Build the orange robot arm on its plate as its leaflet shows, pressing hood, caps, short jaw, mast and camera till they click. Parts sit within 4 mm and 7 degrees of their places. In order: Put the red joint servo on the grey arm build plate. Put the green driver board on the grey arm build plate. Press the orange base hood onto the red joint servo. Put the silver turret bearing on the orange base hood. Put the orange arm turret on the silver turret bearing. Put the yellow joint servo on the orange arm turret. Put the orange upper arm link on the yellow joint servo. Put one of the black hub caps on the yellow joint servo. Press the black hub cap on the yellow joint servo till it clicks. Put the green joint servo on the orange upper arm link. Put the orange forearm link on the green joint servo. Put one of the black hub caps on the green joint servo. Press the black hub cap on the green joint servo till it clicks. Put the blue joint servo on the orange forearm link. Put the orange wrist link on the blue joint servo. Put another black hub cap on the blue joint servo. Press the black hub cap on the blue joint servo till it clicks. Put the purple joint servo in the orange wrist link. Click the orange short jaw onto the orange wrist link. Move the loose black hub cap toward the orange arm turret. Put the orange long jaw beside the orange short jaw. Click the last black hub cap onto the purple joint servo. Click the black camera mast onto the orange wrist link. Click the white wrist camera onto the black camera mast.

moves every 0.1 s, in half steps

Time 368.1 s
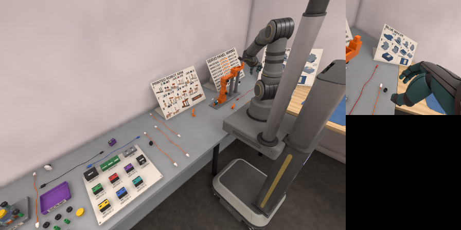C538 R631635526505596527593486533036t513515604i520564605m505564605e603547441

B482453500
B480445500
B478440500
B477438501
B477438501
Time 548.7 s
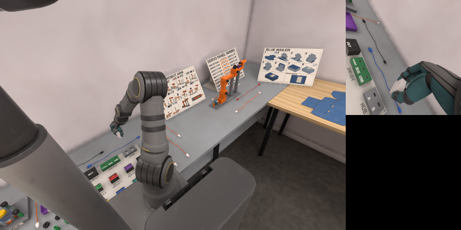C538 R402650410501600496415503553024t513519605i520556606m505555605e473554358

B501471500
B501463499
B501456499
B501449499
B501443500
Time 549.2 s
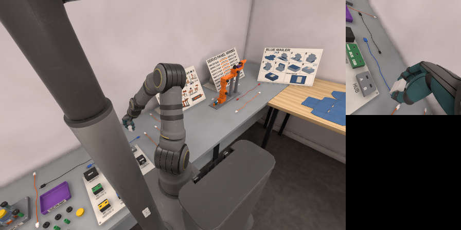C538 R418650423501600496415503553024t513519605i520556606m505555605e489554370

Rt500516496m501494498 B500438500
B501433499
B501429499
B501427499
B501425499
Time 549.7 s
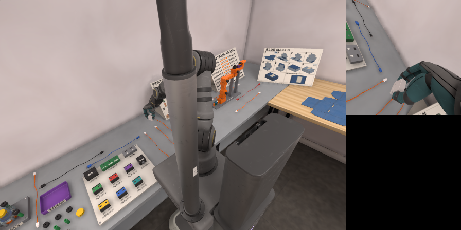C538 R446650445501600496415503553024t512519605i520556606m506555605e516554392

B501425499
B501425499
Rt503516496 B501426499
B501429499
B501433500
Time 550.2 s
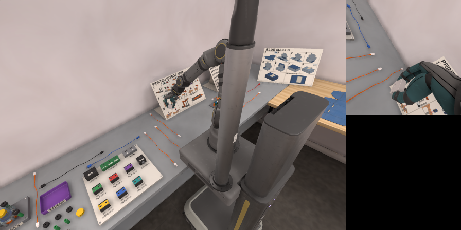C538 R476650468501600496416503554024t512519605i520556606m506555605e546554415

B501437500
B501442499
B501448499
B501454499
B501462500
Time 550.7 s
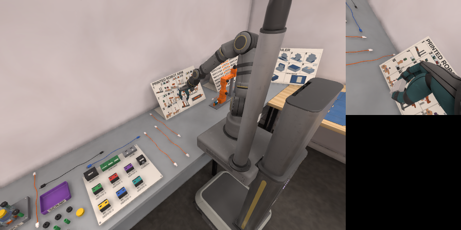C538 R499650486501600496416503554024t513519605i520556606m506555605e569554433

B500470500
B500479500
B500487500
hold
hold
